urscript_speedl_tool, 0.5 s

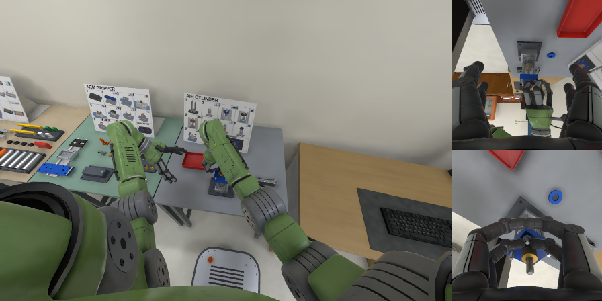R -48 689 401, 0 100 1, 86 -1 51, 0, tips 18 -5 129, 18 4 129, -18 12 131, -18 -11 131. L -216 637 378, 64 76 -10, 15 0 99, 126, tips 18 74 147, 18 -74 147, -18 -74 147, -18 74 147. Base. Camera 839, 0 81 59, 100 0 0

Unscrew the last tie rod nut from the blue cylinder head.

speedl(in_tool([-0.002, -0.013, -0.001, 0.01, 0.01, -0.71]), a=5) # right
rq_move(255) # right
set_thumb([0.000, 0.000, 0.000]) # right
set_index([0.000, 0.000, 0.000]) # right
set_middle([0.000, 0.000, 0.000]) # right
set_ring([0.000, 0.000, 0.000]) # right
speedl(in_tool([0.000, -0.001, 0.000, 0.00, 0.00, 0.00]), a=5) # left
rq_move(0) # left
set_thumb([0.000, 0.000, 0.000]) # left
set_index([0.000, 0.000, 0.000]) # left
set_middle([0.000, 0.000, 0.000]) # left
set_ring([0.000, 0.000, 0.000]) # left
set_base([0.000, 0.000, 0.000])
